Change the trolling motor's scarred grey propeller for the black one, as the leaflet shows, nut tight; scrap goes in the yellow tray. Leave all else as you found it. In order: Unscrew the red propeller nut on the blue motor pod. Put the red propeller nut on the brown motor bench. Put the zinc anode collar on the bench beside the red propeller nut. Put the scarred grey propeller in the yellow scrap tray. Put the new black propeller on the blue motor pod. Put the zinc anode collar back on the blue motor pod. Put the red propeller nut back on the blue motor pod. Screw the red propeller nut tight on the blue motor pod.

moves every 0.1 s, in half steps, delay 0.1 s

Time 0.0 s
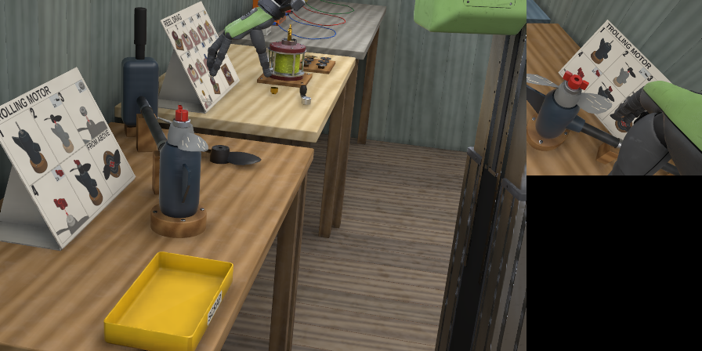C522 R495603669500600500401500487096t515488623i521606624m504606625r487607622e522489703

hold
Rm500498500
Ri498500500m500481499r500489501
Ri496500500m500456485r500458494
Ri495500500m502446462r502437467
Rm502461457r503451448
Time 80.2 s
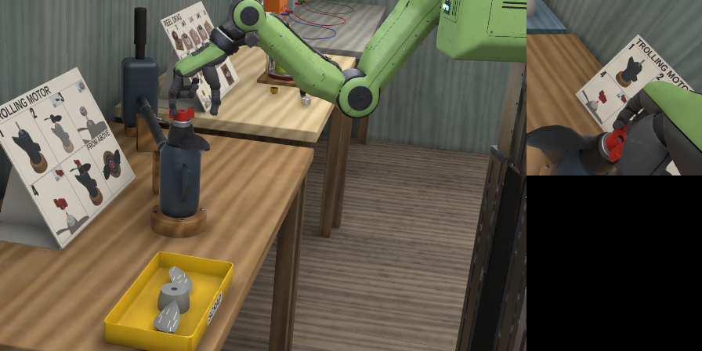C522 R471618641501600500402501483046t515504624i517585626m507544574r490540566e555608656

R515500531501512502500i498504499
R520500522500508500500
R521500515i498499500
Ri498497500
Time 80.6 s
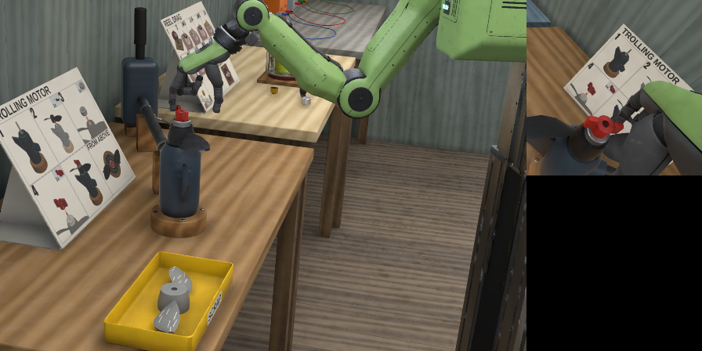C522 R473618647500600500400500490050t515504624i516593625m507544574r490540566e557610661

Ri497494501
R504500505i497491501
Ri498490501
Ri498489501
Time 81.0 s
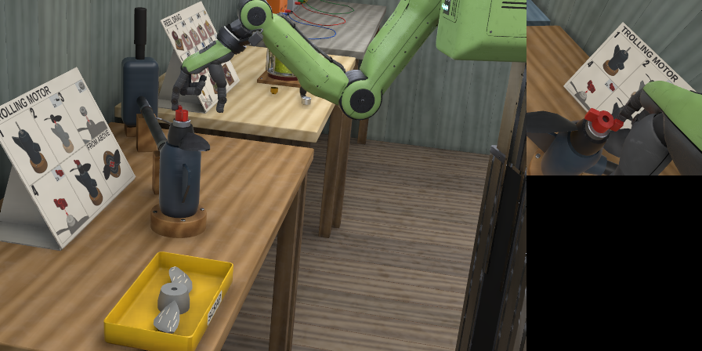C522 R475618647500600500400500490051t515504624i515596625m507544574r490540566e558610661

Ri498487501
Ri498486501
R509502507500502500500i499486501
R514504507i499485501
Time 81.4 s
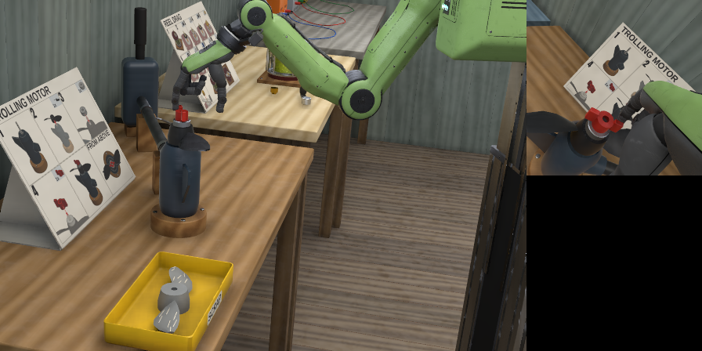C522 R474618647500600500400500490050t515504624i515595625m507544574r490540566e558610661

R518504507i499484501
R520502507i499483501
R521502504i499481501
R501498502500500500500i500479501
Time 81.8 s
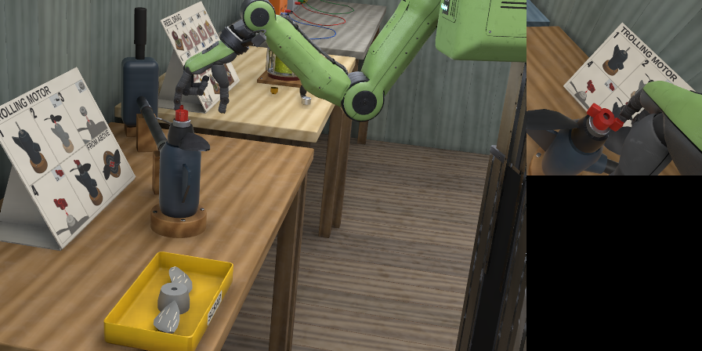C522 R476618648499600500400499491051t515504624i515596625m507544574r490540566e560611661

Ri500476501
Ri501477500
hold
Ri501479500
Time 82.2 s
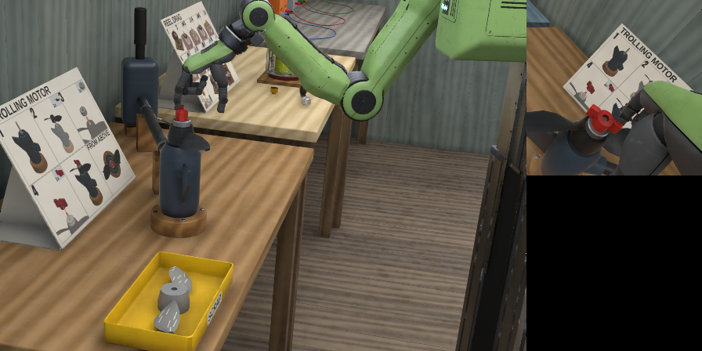C522 R475618648499600500400499491049t515504624i514592625m507544574r490540566e559611661

hold
R512498502i501479499
R518498501
R522500501
R526498500500498500500i502477500
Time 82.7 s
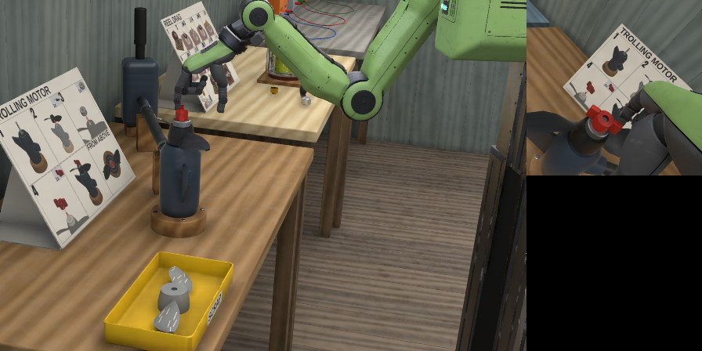C522 R475618647499600500400499491049t515504624i514592625m507544574r490540566e559611661

R530498498i502475500
R530498500i502473500
R528498499i503471500
Ri503467500
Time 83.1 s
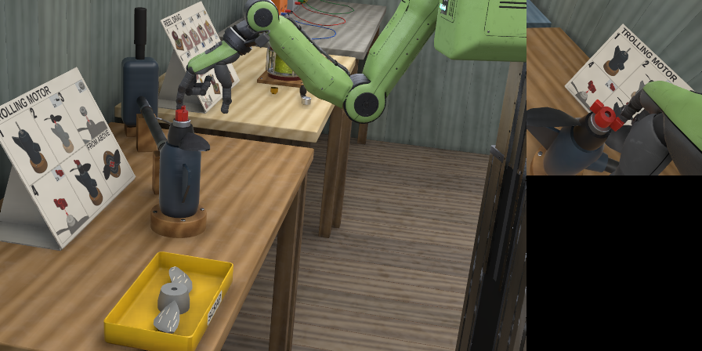C522 R477618648498600499401498490052t515504624i513598624m507544574r490540566e561612661

Ri504465499
Ri504463499
Ri504461498
R507498497t500496500i503464500
R482498499502500499500i504463500
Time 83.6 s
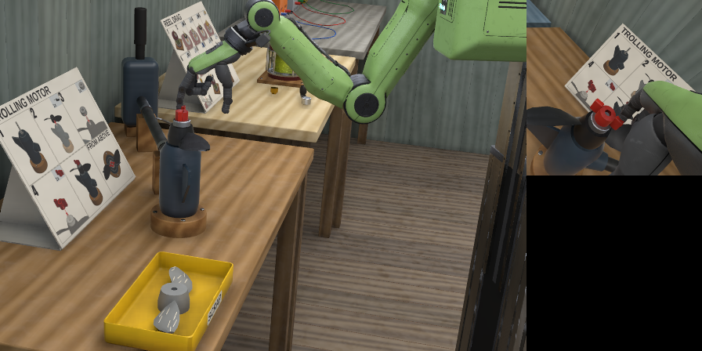C522 R477618648498600499400498490052t515504624i514598624m507544574r490540566e562612661

R474484500
R482462499
R496444500500502500500i501480497
R506440504498504501500i500489498
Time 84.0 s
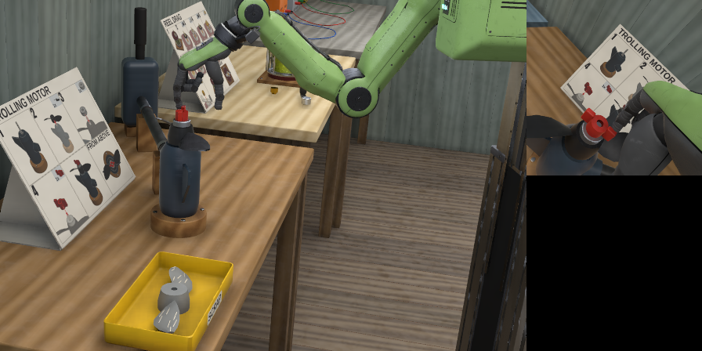C522 R472615648499600500400499491045t515501625i517577627m507544574r490540566e556609661

R509450522500510500500i498521502
R514460548500520500500i497527502
R519468570500530500500i498522500
R526478587500538500500i499510499
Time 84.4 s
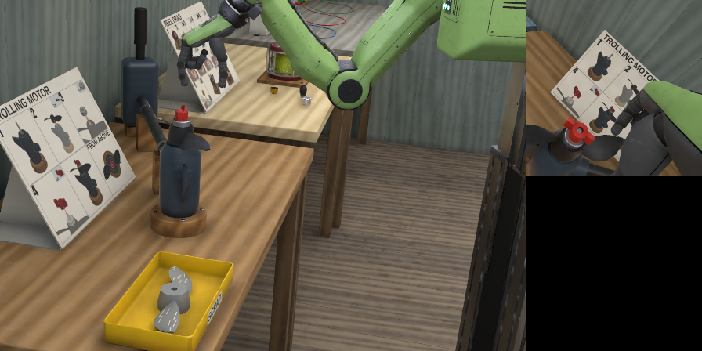C522 R474604653499600500400499499048t515500625i516583627m507544574r490540566e551606664

R528486588500538500500i500504499
R526490576500536500500
R519492561500530500500
R513494547502522499500
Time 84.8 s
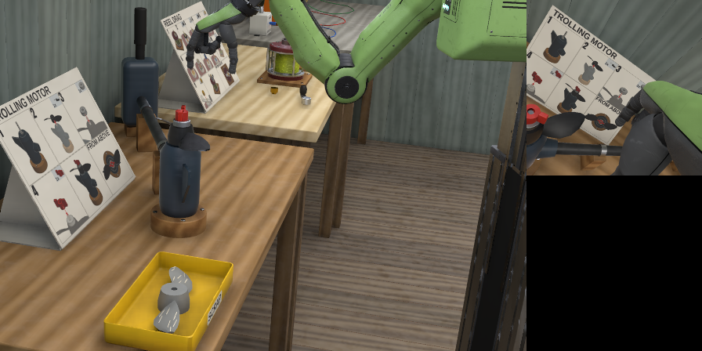C522 R480600670498600500403498525053t515500624i515593625m507544574r490540566e552606678

R508496529502514499500
hold
hold
R500500500
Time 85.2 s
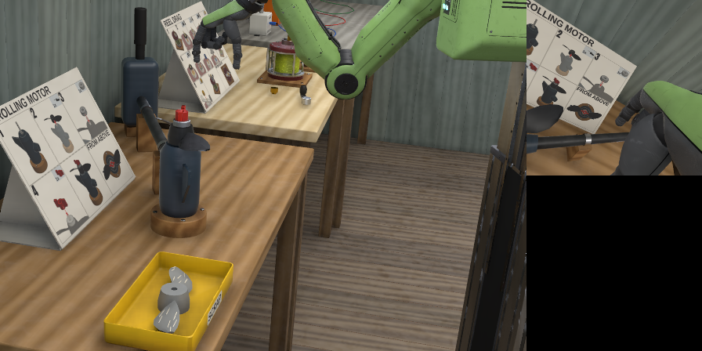C522 R481600676498600500407498536054t515500624i515593625m507544574r490540566e553605683

hold
hold
hold
hold
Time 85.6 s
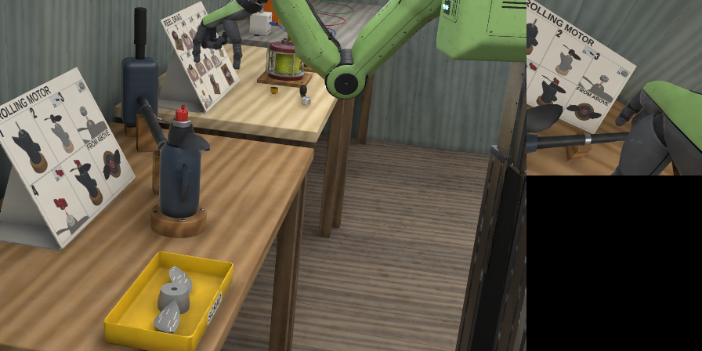C522 R481600677498600500407498536054t515500624i515593625m507544574r490540566e553605684

hold
hold
hold
hold
